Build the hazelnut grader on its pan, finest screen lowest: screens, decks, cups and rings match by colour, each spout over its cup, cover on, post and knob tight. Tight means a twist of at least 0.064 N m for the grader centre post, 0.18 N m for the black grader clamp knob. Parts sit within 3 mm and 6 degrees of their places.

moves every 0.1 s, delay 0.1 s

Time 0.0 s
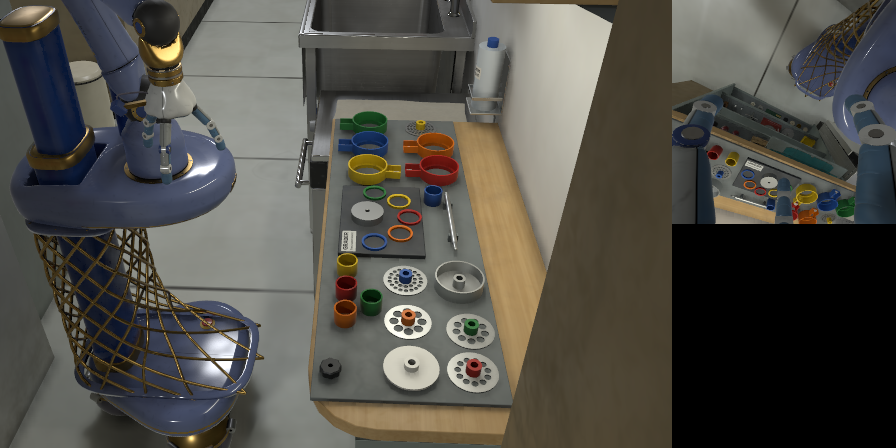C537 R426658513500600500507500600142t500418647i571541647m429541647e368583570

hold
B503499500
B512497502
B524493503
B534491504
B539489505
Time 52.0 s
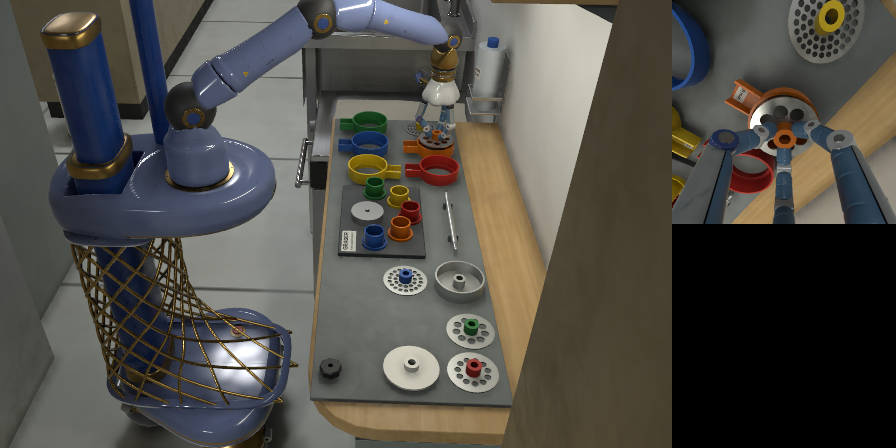C537 R564703617500600500600500503020t500482647i516509647m485509647e489620593

R499505500
R499507500
R499509500
R500511500
R500511500
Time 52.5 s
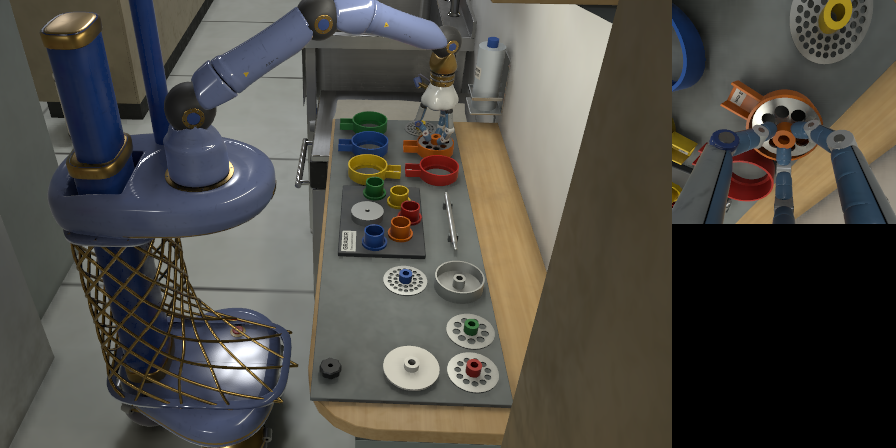C537 R564707617500600500600500503020t500482647i515508646m484509647e490621593

R500510500t500508496i489495495m512496494
R499509500
R500506500t500506497i490497496m512494494
R500503500
Ri489497495
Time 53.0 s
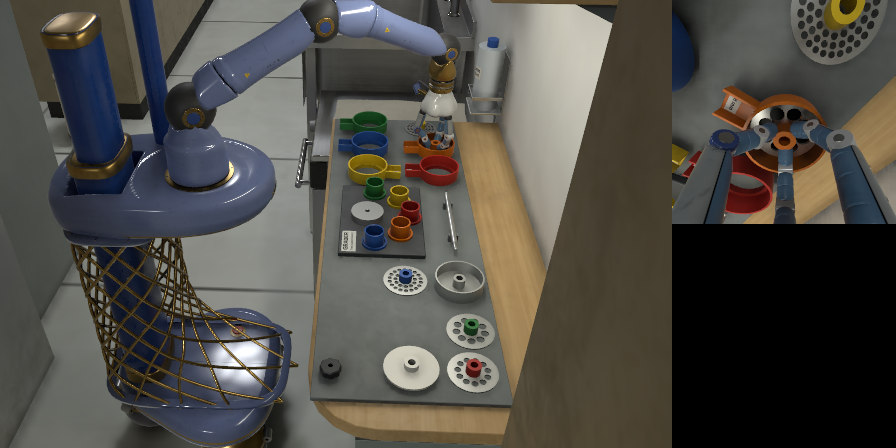C537 R564710617500600500600500503020t500483646i516508646m485511647e490622593

Ri488498495m510492495
hold
hold
Rt500503499i494499498m505496498
Rt500501500i500499500m501500500
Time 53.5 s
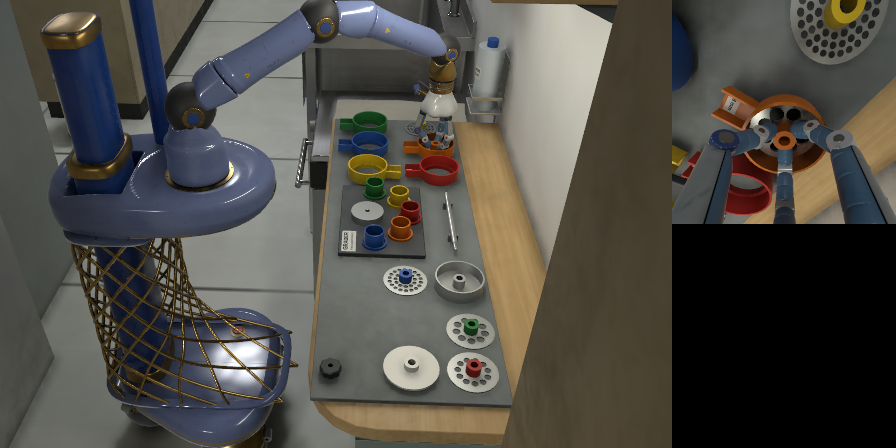C537 R564710617500600500600500503021t500482646i516508647m483511647e490622593

Rt500499500i501500500m500501500
Rt500498500i502501500m499501500
Rt500497500i502501500m498501500
Rt500497500i502502500
Rt500497500i503502500m497502500
Rt500497500m498501500
Ri502502500m498500499
Ri502502500
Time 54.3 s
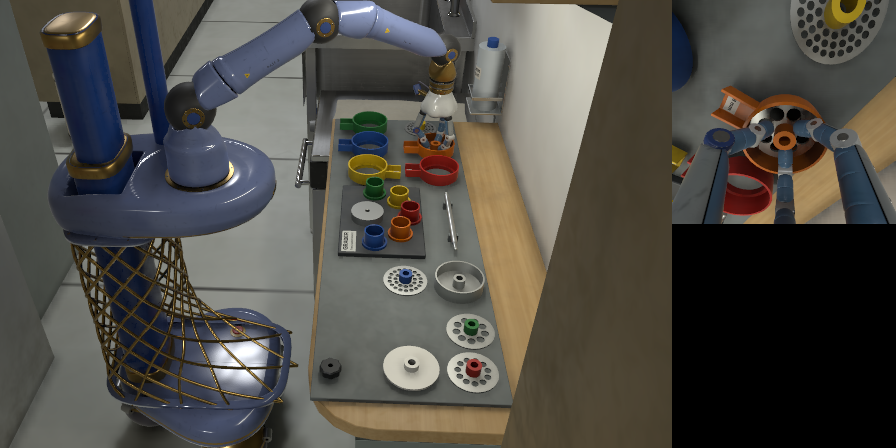C537 R564711617500600500600500503030t500477646i519510646m480513647e490622593

R499496501i502502500
R499488501i503502500
R499481506i501501500
R499476513
R497480525m500499500
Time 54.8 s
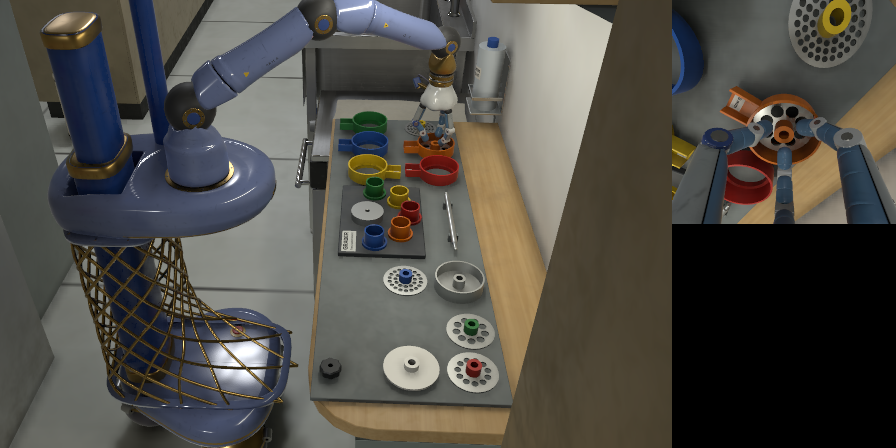C537 R563704619500600500600500503032t500477646i521512646m480513646e489620594

R494489536t500499500
R492498544
R491503545
R491508541501499500500
R493511535
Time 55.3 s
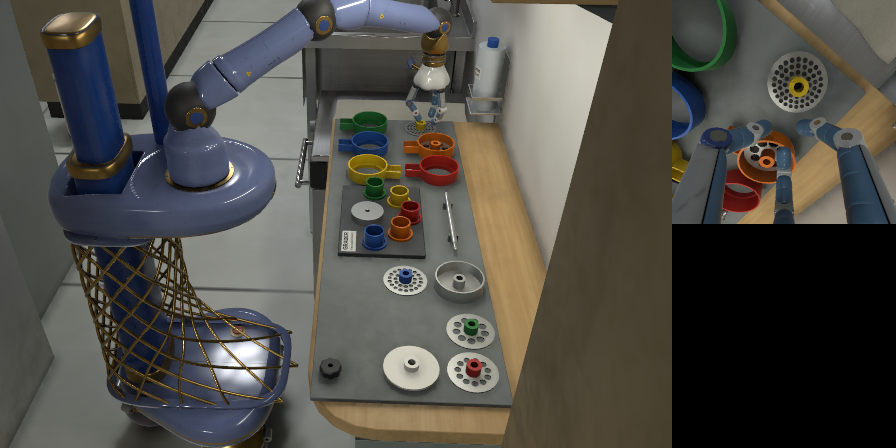C537 R560702640500600500600500504032t500476646i521512646m479512646e488626604

R495512527
R497513518
R499511509
hold
hold
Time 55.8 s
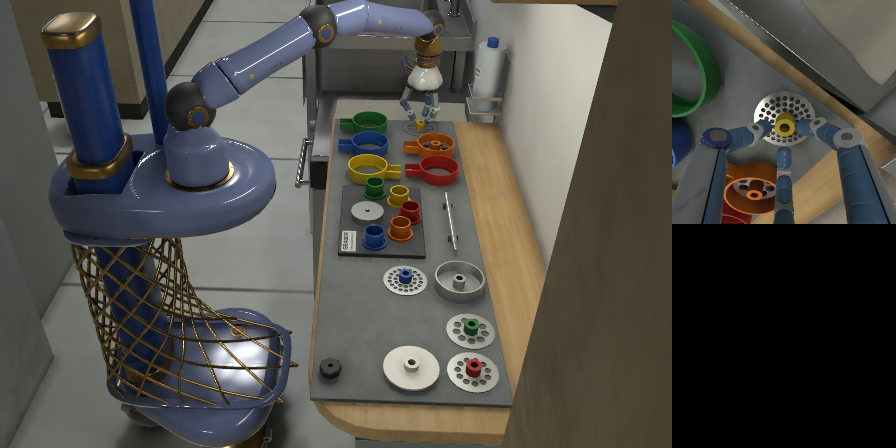C537 R558708649500600500600500504032t500476646i521512646m479512646e489632609

hold
hold
hold
R499505501t500504500i496498500m504498500
R499510502499501500500
R499512501t500504500i496498500m504498500
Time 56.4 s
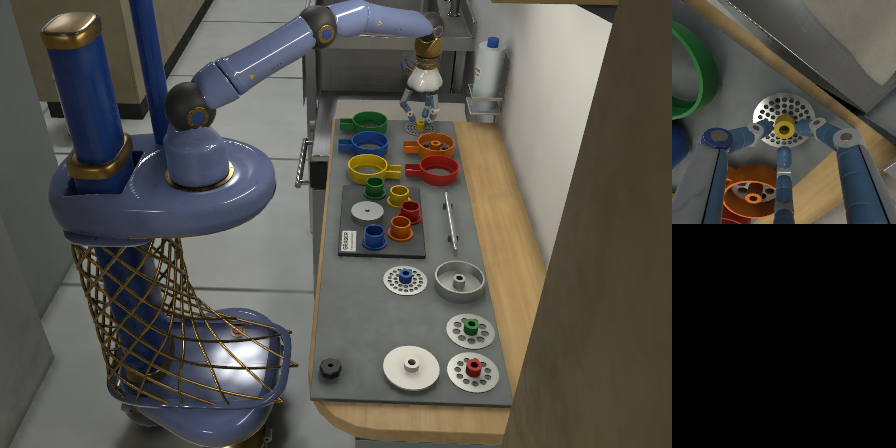C537 R558710649500600500600500504027t500479646i519511646m482511646e489633609

R499509500500500500500t500504500i496498500m504497500
Rt500504500i496498500m504497500
R500501500t500505500i501500500m502499500
Rt500502499i497498498m503498498
Rt500505497i491495495m509495495
Rt500508495i487492493m513493493
